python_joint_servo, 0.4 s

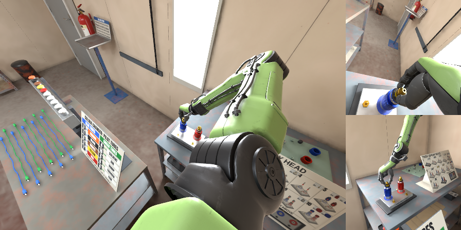R joints -56 93 100 -23 113, 363 -511 987, 1 3 -100, 92 -39 -1, 13, tips 15 30 124, 24 57 126, 6 59 125, -11 43 56. Torso joints 890. Base. Head -52 50. Camera 97 -62 1641, 40 -51 -77, -79 -61 0
arm.servo_j([-0.975, 1.623, 1.746, -0.393, 1.970])
arm.gripper.move(0.013)
arm.move_thumb(0.015, 0.030, 0.124)
arm.move_index(0.024, 0.057, 0.126)
arm.move_middle(0.006, 0.059, 0.125)
arm.move_ring(-0.011, 0.043, 0.056)
torso.move(0.890)
base.move(0.000, 0.000, 0.000)
head.move(-0.909, 0.873)

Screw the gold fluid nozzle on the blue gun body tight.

arm.servo_j([-1.122, 1.809, 1.804, -0.597, 2.378])
arm.gripper.move(0.000)
arm.move_thumb(0.016, 0.040, 0.121)
arm.move_index(0.023, 0.051, 0.124)
arm.move_middle(0.006, 0.053, 0.123)
arm.move_ring(-0.010, 0.043, 0.056)
